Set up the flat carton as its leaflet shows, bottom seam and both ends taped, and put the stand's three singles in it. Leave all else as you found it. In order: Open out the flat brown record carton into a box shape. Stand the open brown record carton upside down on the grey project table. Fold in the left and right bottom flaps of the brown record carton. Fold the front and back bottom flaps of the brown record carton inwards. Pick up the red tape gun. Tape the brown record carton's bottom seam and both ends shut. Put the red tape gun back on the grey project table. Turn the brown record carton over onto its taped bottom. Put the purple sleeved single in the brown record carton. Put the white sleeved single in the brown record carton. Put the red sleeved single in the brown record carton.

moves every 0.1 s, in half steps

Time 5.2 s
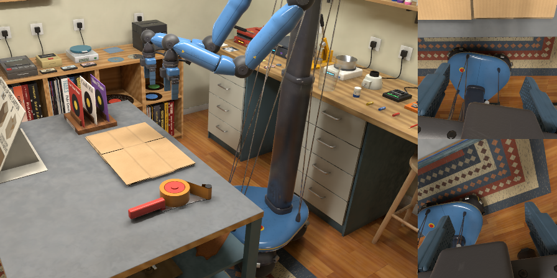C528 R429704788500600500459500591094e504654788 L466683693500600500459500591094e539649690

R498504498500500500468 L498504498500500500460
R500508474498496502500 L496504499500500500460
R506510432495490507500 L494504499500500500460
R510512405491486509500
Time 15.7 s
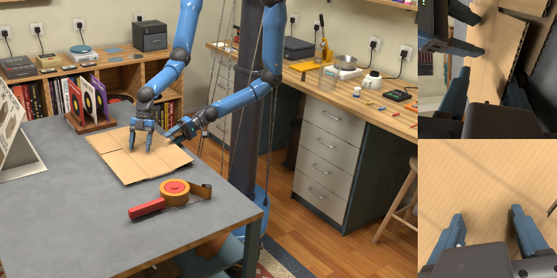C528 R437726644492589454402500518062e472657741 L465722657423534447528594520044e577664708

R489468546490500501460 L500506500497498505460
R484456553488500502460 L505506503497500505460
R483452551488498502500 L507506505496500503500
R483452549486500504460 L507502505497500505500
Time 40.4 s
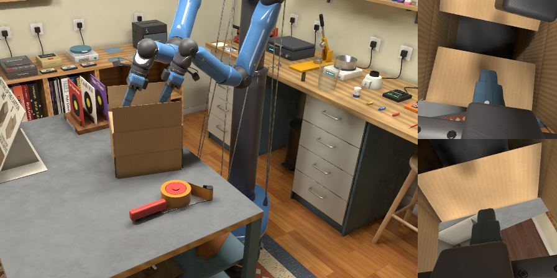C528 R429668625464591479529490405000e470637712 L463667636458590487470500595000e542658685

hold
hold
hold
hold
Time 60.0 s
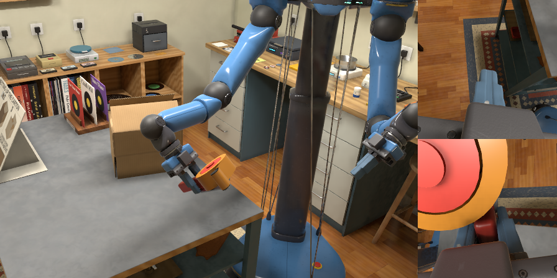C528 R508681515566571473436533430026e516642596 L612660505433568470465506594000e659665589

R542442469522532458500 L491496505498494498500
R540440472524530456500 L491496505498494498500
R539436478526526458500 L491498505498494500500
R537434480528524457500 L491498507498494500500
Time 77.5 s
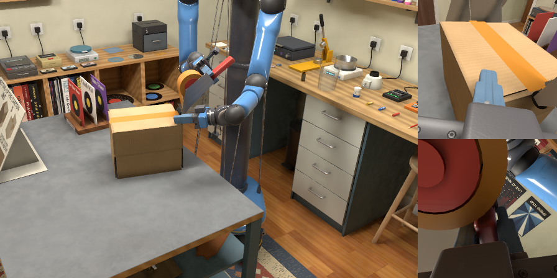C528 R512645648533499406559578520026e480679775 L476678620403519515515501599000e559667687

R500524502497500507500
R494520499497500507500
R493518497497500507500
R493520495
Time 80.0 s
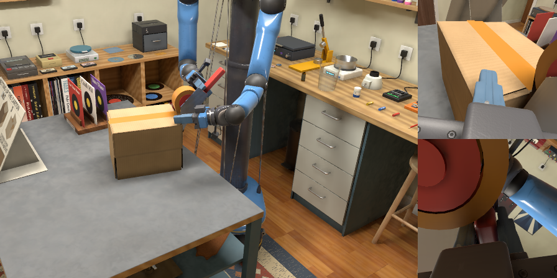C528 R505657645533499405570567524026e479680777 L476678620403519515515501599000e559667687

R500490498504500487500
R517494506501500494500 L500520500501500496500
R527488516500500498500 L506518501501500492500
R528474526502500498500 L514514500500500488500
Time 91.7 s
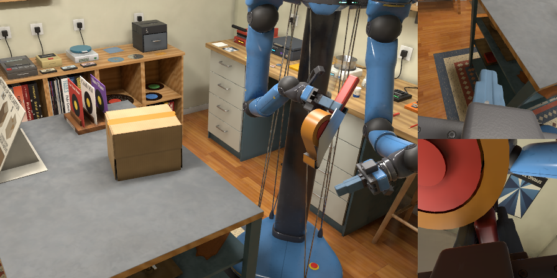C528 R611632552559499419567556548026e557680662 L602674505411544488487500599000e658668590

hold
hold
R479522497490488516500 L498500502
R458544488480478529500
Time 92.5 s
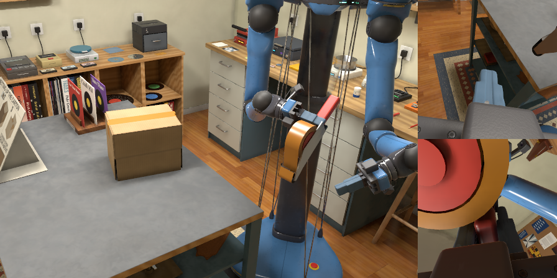C528 R597645548576503435534584543026e556680658 L602673505411544488487500599000e658668590

R439566485466478540500
R439566483466478540500
R440568481464478540500
R438570481464480540500
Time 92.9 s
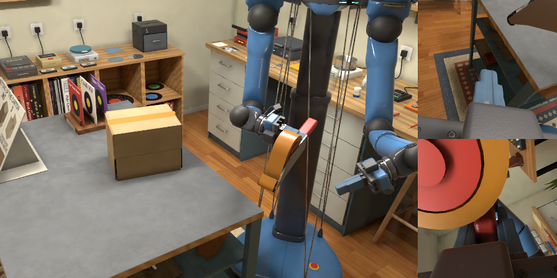C528 R583658544584511447501597522026e553679648 L602673505411544488487500599000e658668590

R438568481464480540500
R436566481464480542500
R435564482464480542500
R433564482466480540500
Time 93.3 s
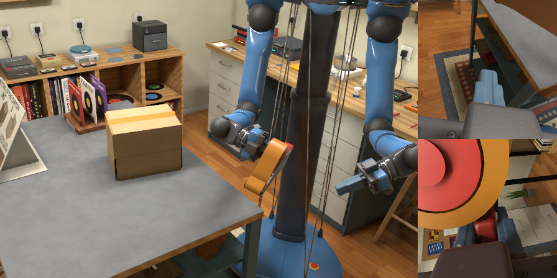C528 R569672539587524456471595494026e547676638 L602673505411544488487500599000e658668590

R435564484466478540500
R435564488466476540500
R436562490468474539500
R434560492469474539500
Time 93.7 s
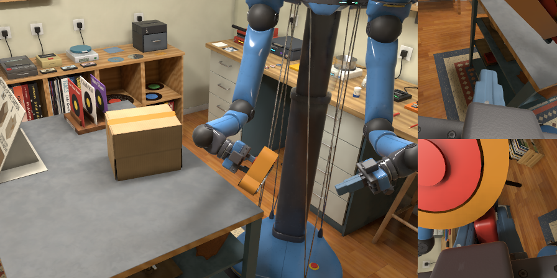C528 R554684536585539465449578464026e540671628 L602673505411544488487500599000e658668590

R434556494469472537500
R434554494469472537500
R432552494471470537500
R431548496473468536500
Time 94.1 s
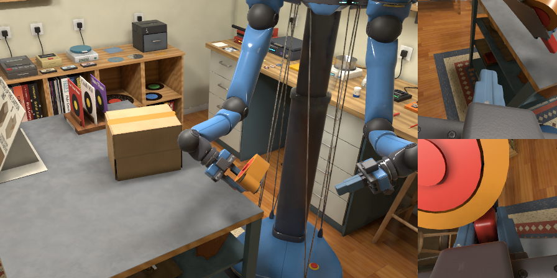C528 R539695535579555473442552437026e533666620 L602673505411544488487500599000e658668590

R429546499473466534500
R429546501475464534500
R430542503477464534500
R432538504479462534500
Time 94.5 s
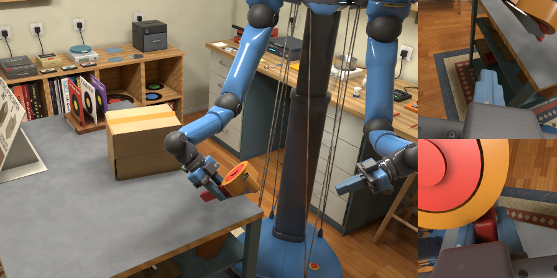C528 R524703535568571482453524415026e526659613 L602673505411544488487500599000e658668590

R430536508481460533500
R429532511481460533500
R427530513482460531500
R425526513486458530500
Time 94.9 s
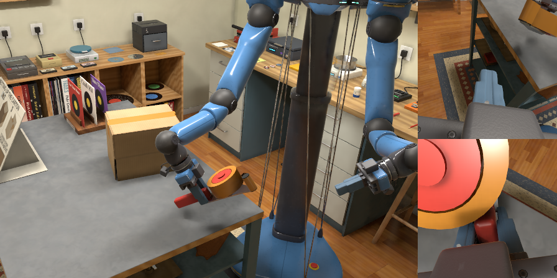C528 R508709537552585490479501402026e521654609 L602673505411544488487500599000e658668590

R424524518488458530500
R424522520488458530500
R427520523491458532500
R427514525493458531500
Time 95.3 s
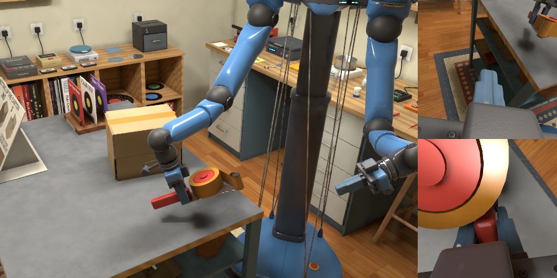C528 R491713541532595497513492401026e518651608 L602673505411544488487500599000e658668590

R428508529495456531500
R426506531495458533500
R428510531497462531500
R436516530498466527500
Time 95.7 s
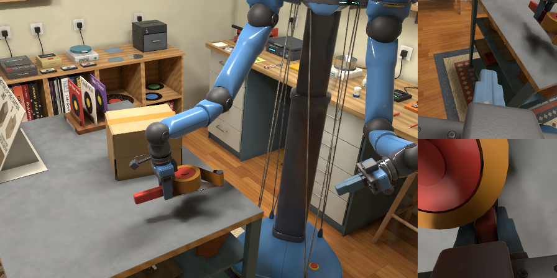C528 R474714547508600499546495411026e518654612 L602673505411544488487500599000e658668590

R455534521499476520500
R478556513500486510500
R495564507
R502560502502500500500
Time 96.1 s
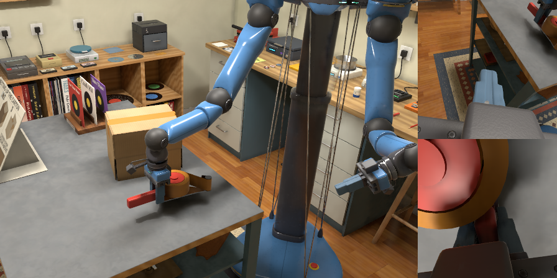C528 R468723550499600498558500418026e518655614 L602673505411544488487500599000e658668590

R504548499
R504538501
R503524504
hold
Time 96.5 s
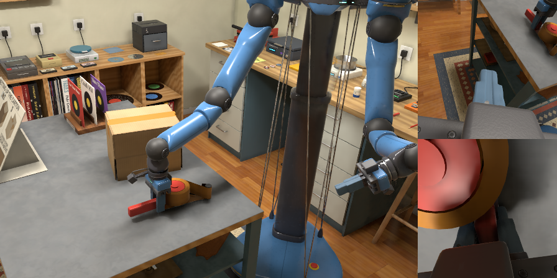C528 R468730550498600499557500418026e517654612 L602673505411544488487500599000e658668590

R500506502
hold
hold
R504508499
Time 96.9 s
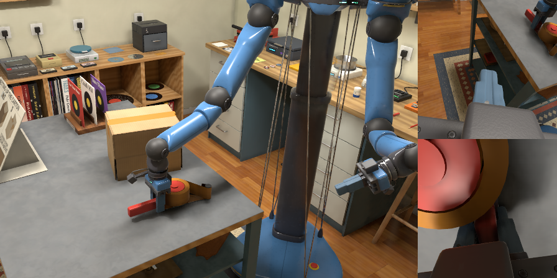C528 R468730550498600499557500418026e517654612 L602673505411544488487500599000e658668590

R506512499504500497500
hold
hold
hold
R500510502500500500540 L502508502500500500540
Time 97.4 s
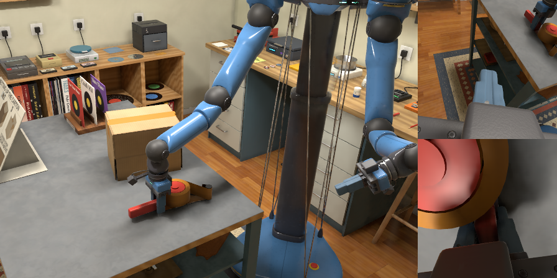C528 R468731550499600500557500418026e517653611 L602673505411544488487500599000e658668590

R500510502500500500540 L502508502500500500540
R500510502500500500540 L500510502500500500540
R500508502500500500535 L500510500500500500540
L500510500500500500540
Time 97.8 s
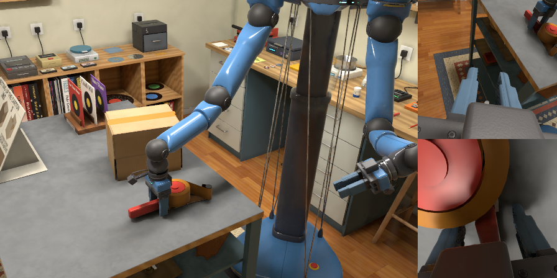C528 R468731550499600500557500418068e516653611 L602673505411544488487500599034e658668590

R500510500 L500508500500500500540
L500508500500500500529
hold
hold
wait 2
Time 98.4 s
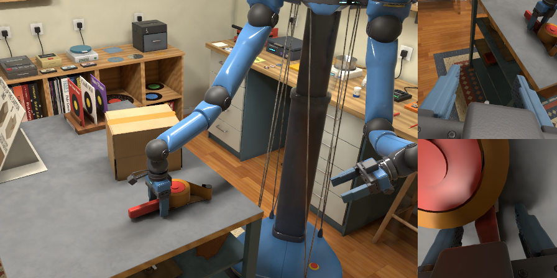C528 R468731550499600500557500418070e516653611 L602673505411544488487500599070e658668590

R502506502
R502496502
R500474502
R500450500
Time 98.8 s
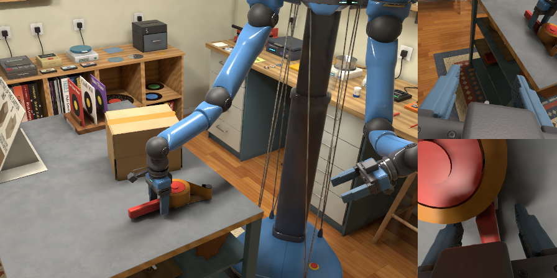C528 R469727550499600500557500418070e517654613 L602673505411544488487500599070e658668590

R498428500
R506414499496504499500 L502510502498500498500
R531414489483512493500 L507516505491504495500
R554422480472520486500 L509522509483506494500
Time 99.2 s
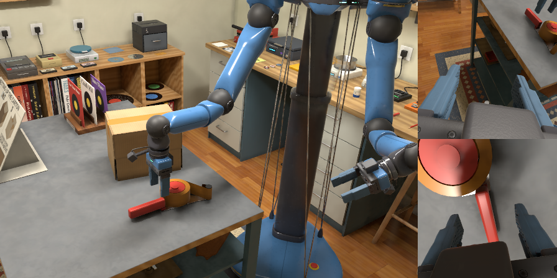C528 R471707549501600493554494416070e520658616 L603673505412545488488503599070e659668590

R565426474467524483500 L514524510481508493500
R571426473464524479500 L514524512480508491500
R570428471466520475500 L514524510478508491500
R570428469468516473500 L514524510478508491500
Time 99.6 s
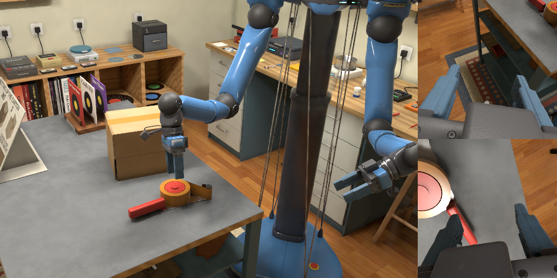C528 R486689543512594467536465414070e525664622 L606677508414548485494519598070e659670593

R572426471470514472500 L514524510480508491500
R575424474471510472500 L513524508480508491500
R577424474473506472500 L514524510479508493500
R567436478476504473500 L512522510481506493500
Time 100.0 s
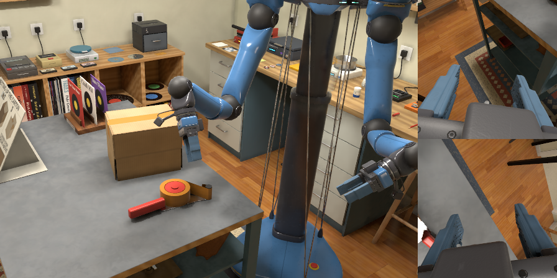C528 R502671538525581447520442421070e528666624 L609680510416551483502535594070e660672597

R539468488485502484500 L507516505
R512496496 L502512502498502498500
hold
hold
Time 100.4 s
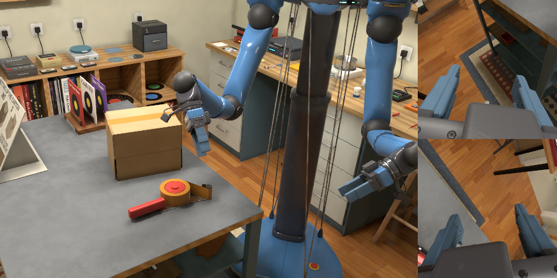C528 R507665536530575441515436425070e528666624 L610681510417552482505539592070e660672598

hold
hold
R500508500
hold
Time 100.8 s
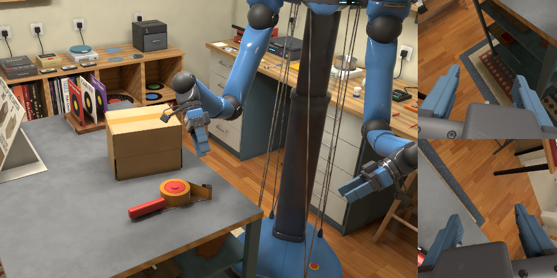C528 R507665536530575441515436425070e528666624 L610681510417552482505539592070e660672598

hold
hold
B500499497
B501496489
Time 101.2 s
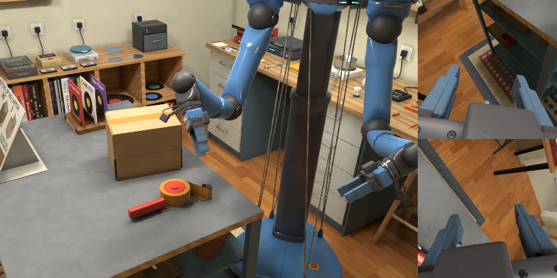C528 R506665537530575441515436425070e528666624 L608681510416552483505539592070e660672598

B501493478
B501489468
B502486458
B502483450
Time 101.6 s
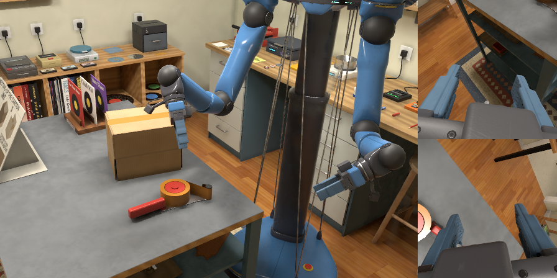C528 R487665550523575438506436424070e520666633 L586681512415552492515539591070e649672595

B502480442
B502478435
L498508502 B503477430
B502476426
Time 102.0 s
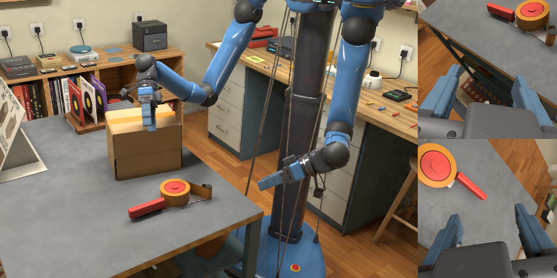C528 R456665580510575435491436424070e506666654 L545681523415552509533539586070e624672591

B502474423
B502473421
B503473421
B502474423
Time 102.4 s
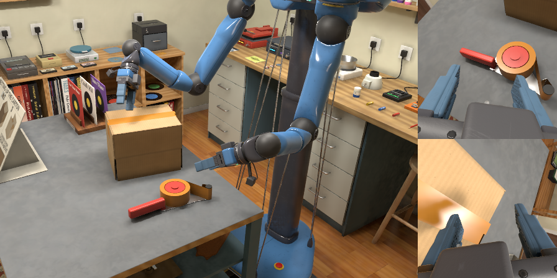C528 R427665623495575434473436429070e494666682 L501681546420552529553539575070e594672593

B502476426
B502477430
R504506499500500500500 B502479436
R504508497 B502481443
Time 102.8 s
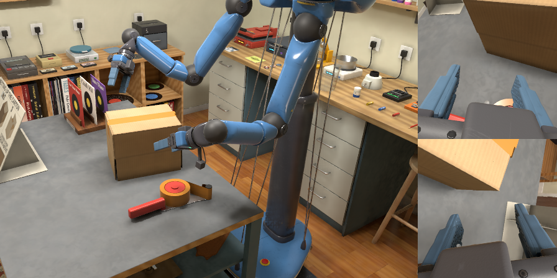C528 R412665665481575437458436436070e490666710 L469681574428552545567539563070e569672601

B502484450
B502486459
B501489469
B501493479
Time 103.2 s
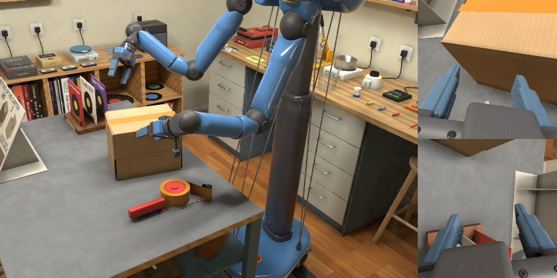C528 R408666689474575439451436441070e490666727 L453681593433552553574539555070e554672609

B501497489
hold
hold
hold
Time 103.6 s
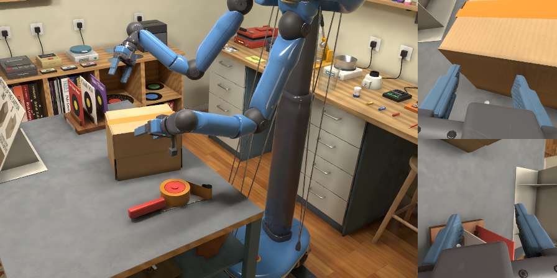C528 R408665690473575440451436441070e490666729 L452681594434552554575539554070e552672610

hold
hold
hold
hold
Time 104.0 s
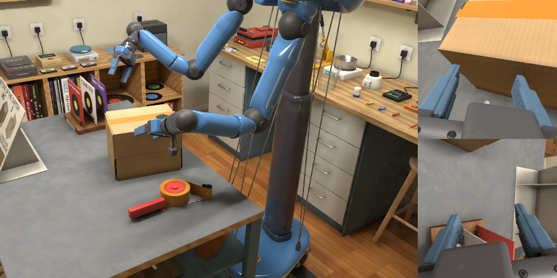C528 R408665691473575440451436442070e490666729 L452681594434552554575539554070e552672610

hold
R505506495498500498500 L502504498498500500500
R522526474491502493500 L508510499491504505500
R543550451482506487500 L514522500483506509500
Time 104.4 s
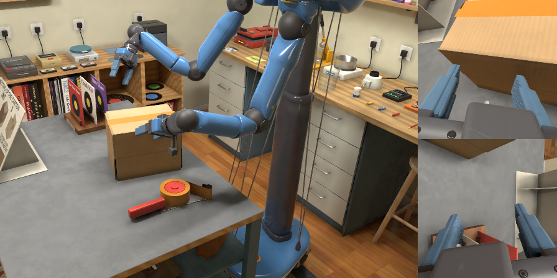C528 R411668687475573436448435445070e492667728 L453681594434553553575543551070e553672610

R552562440477508483500 L518528497481506511500
R551562438477506483500 L518528497479508511500
R551562438478506485500 L518528497479508511500
R551562438477506483500 L518528497479508511500
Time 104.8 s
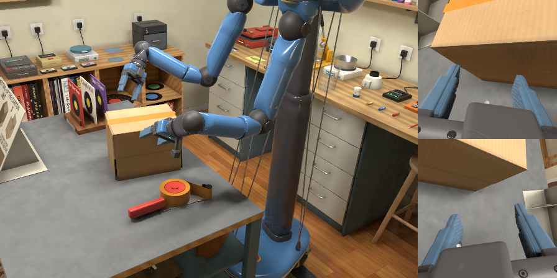C528 R422680673480564426437434460070e505674727 L457685593432555548573557539070e557674613

R550562440477506483500 L518528497479508511500
R546558444480506485500 L516526500481506509500
R529540467488504490500 L510520500489504506500
R511520490495502497500
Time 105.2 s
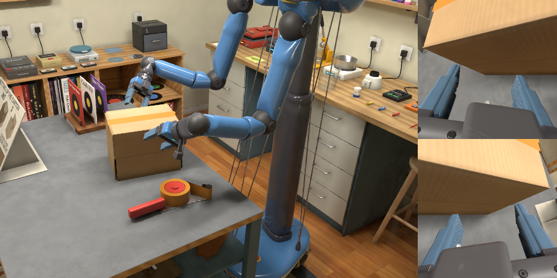C528 R430688663483556419429436470070e515677726 L460688593430556545571565529070e561676616

hold
hold
hold
hold
L500510500
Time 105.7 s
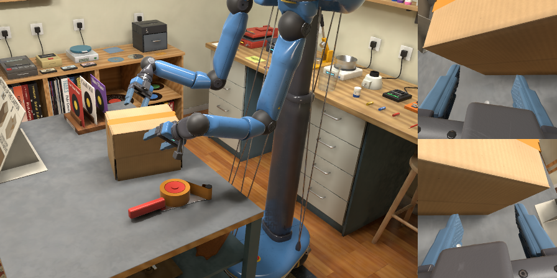C528 R430688663483556419429436470070e516677726 L460688593430556545571564529070e561676616

hold
hold
R506524485 L494524515
R512538472 L488536530
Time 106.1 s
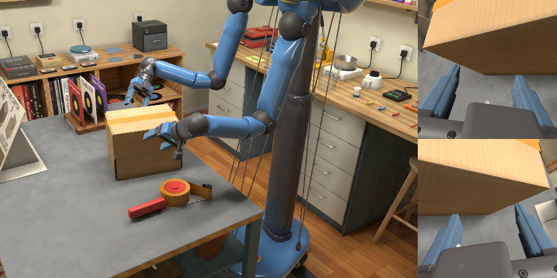C528 R430689662483556419429436470070e516677726 L459689594430556545571564529070e561676616

R513540468 L487538534
R514534470 L488532528
R513526476 L491526524
R509520482 L493518519
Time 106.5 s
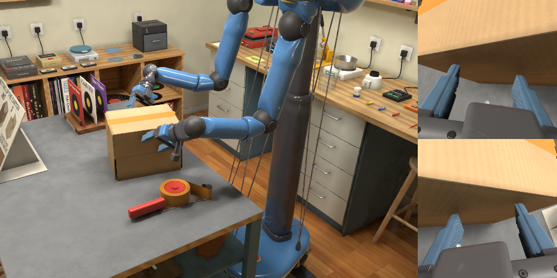C528 R433695656483556419429436470070e519678725 L456695601430556545571564529070e562677619

R506514485 L494512517
R504510487 L494510515
R506508487 L494510515
hold
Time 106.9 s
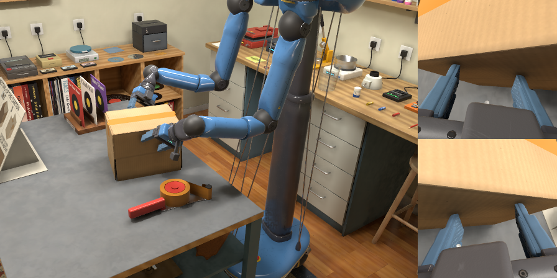C528 R433695654482557420429436470070e519678725 L456695602430556544570565529070e563677620

hold
R502480486496492484500 L490480514515508492500
R495450483493488469500 L484450513528512482500
R491446479490484459500 L477446512537516478500
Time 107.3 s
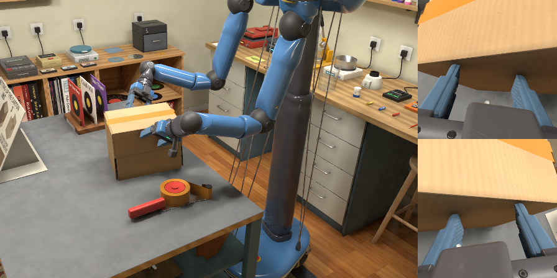C528 R433689654491557418424443469070e512676723 L455689602436557551576557532070e557675616

R493454479487482453500 L477456510543516477500
R495460479485484454500 L477460512545514479500
R497464480483486454500 L482464513545512479500
R499470482483490452500 L482468515546510481500
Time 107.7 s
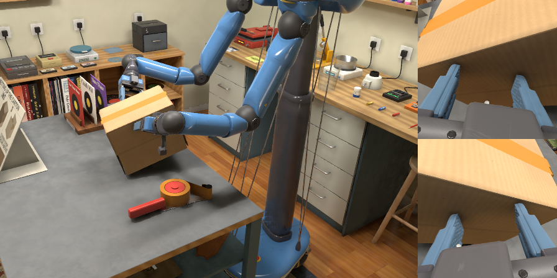C528 R430678652519547414413468463070e495668721 L451678601452547574587532537070e543667605

R497474482483492452500 L482472517546508481500
R495480483481494454500 L482478515548504481500
R495484483481496454500 L480484513548502481500
R495488483483500452500 L480488513545500479500
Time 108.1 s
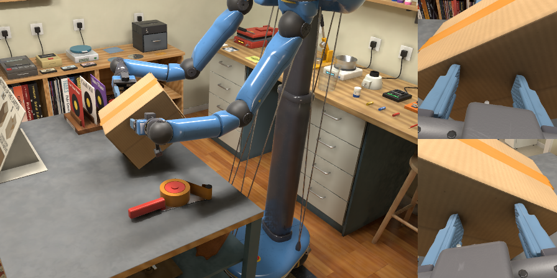C528 R427672651536526410408495461070e485662720 L448671602461525589592505539070e535659598

R496490484483502452500 L480490513545498479500
R496492486483504454500 L484494515545494479500
R496496488485506454500 L486496514543492479500
R497498490485508454500 L486500512543490479500
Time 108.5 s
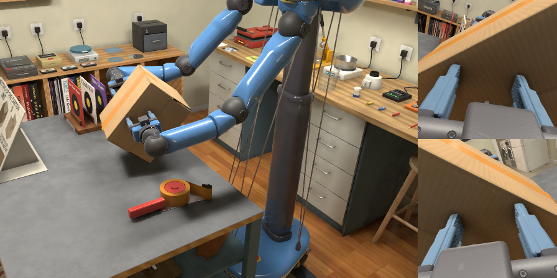C528 R425668650539500408410523462070e480658720 L446668603461500592590477538070e532656595

R497502492485510456500 L485500508543488479500
R497506492485512456500 L487504510543486479500
R497510492487514453500 L487508510543482477500
R497510494487518453500 L490512512543480477500
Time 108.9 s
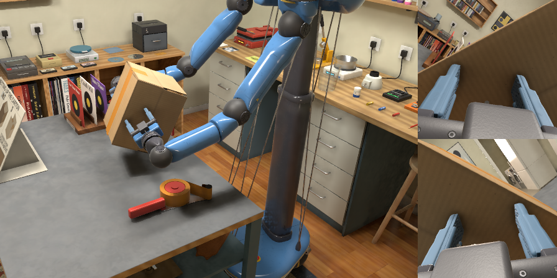C528 R423668651527479406420549466070e483661721 L444667602451479585580451534070e535659598

R499512494487520455500 L490512512541480478500
R501514494489522457500 L492514511539478476500
R501516494491522457500 L492516513537476476500
R501518494494524458500 L492520513535474477500
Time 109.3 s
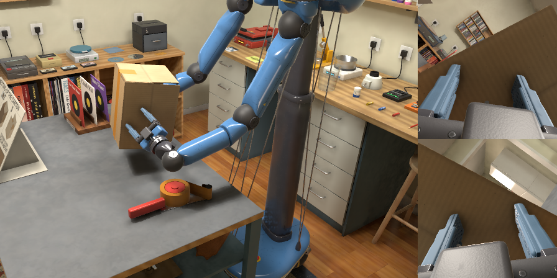C528 R421669652503467406435571473070e496669723 L443668602434466567565429528070e545668607

R501522494496526458500 L494524515533474475500
R503526495500524458500 L494528517530476471500
R505530495504520459500 L494532517527480468500
R505534495510512458500 L497536521523488464500
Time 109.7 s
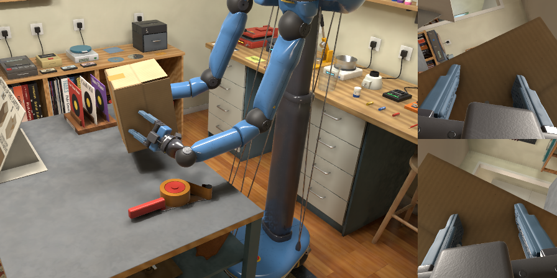C528 R421673654475469408457588482070e512676725 L442673602416469545543412518070e558675617

R507538495516504457500 L497540523520496459500
R507542495519500455500 L497544523519500455500
R509546495519498455500 L499548522519502455500
R512550496520498457500 L501550522519504455500
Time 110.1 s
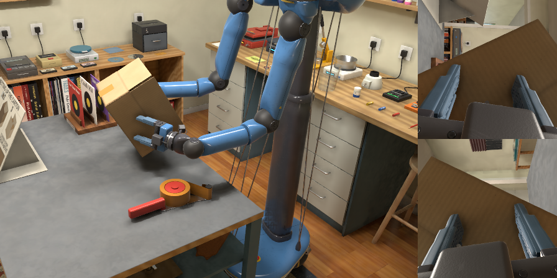C528 R421680656465492407489599495070e519678727 L443680604408491539511401505070e565678622

R514552496519496455500 L502554524519504455500
R516556496519496455500 L504556526519502455500
R518558497519496455500 L506560525519502455500
R520562497519496455500 L506564525521504454500
